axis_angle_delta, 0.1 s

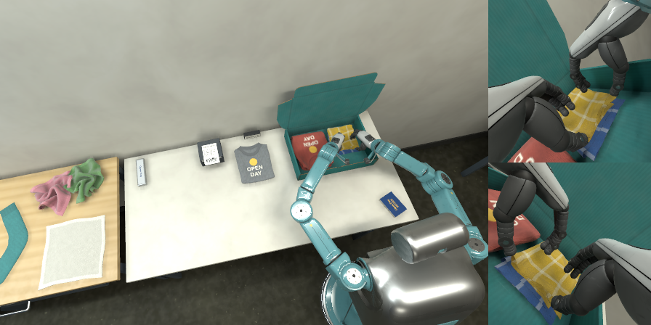R 747 -42 67, 26 8 -96, 95 15 27, 44, tips 15 17 124, 21 76 126, 4 76 126. L 749 41 67, 10 -34 -94, -82 50 -27, 44, tips 15 -18 125, 21 -77 125, 4 -76 126. Base. Camera 168 589 1344, 43 -4 -90, -20 -98 -5

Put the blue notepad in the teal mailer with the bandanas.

right position: -0.5 0.0 2.0; rotation: -0.29 0.95 -0.10 0.3; gripper: 4.4; thumb: 0.0 0.1 0.0; index: 0.0 0.0 0.0; middle: 0.0 0.0 0.0
left position: -0.6 -0.1 2.0; rotation: 0.17 0.76 -0.63 0.1; gripper: 4.4; thumb: 0.0 0.0 0.0; index: 0.0 0.0 0.0; middle: 0.0 0.0 0.0
base: 0.0 0.0 0.0
